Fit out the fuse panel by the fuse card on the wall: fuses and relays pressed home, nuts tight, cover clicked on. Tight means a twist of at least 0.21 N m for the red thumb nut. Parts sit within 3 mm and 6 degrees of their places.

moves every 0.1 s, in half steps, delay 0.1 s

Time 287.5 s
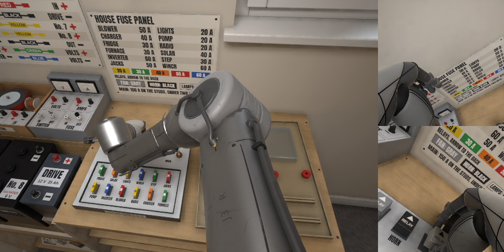C549 R449662366503600501512499599023t515530634i526570635m507569635r489547560e510560302 L439524359500600500497500400104t509510633i525388635m507387635r489387631e369520300

R501502498t498515496
R501502498t498515496
R501502498t498515496
R501504498t498515496
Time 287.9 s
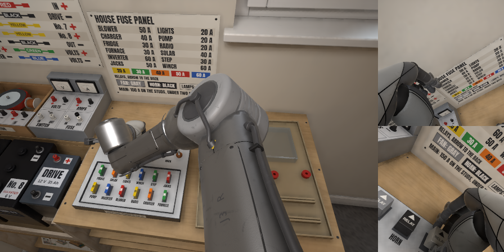C549 R449663366503600501511499599023t515530634i526570635m507569635r489547560e510561302 L439524359500600500497500400104t509510633i525388635m507387635r489387631e369520300

R501506498t498515496
R501506498t498515496
R502506500t498515496i499494499
R501498498t498515496
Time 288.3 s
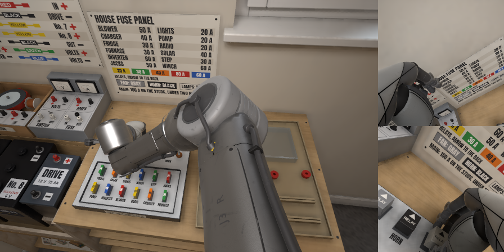C549 R449664366503600501511499599023t515530634i526570635m507569635r489547560e510562302 L439524359500600500497500400104t509510633i525388635m507387635r489387631e369520300

Rt498515496
Rt498515496
Rt498515496
Rt498515496
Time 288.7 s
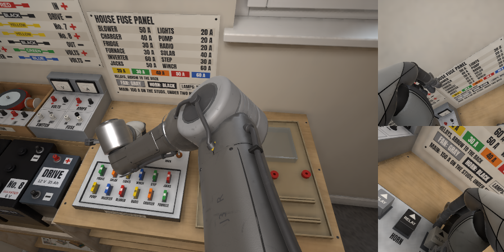C549 R449664366503600501511499599023t515530634i526570635m507570635r489547560e510562302 L439524359500600500497500400104t509510633i525388635m507387635r489387631e369520300

Rt498515496
Rt499521493i498490497m499489495r500499501
R502500500t501531488i498485495m499484493
R502502500t501532488i498484495
R503504497t501533488i498484495m499483493r500500499
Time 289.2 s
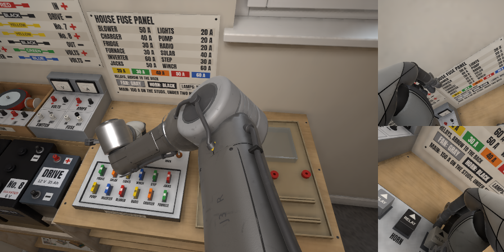C549 R449664366503600501511499599022t515531634i526569635m507569635r489546561e510562302 L439524359500600500497500400104t509510633i525388635m507387635r489387631e369520300

Rt501532488
R501506498t501532487
R502510500t501533487
Rt501533487
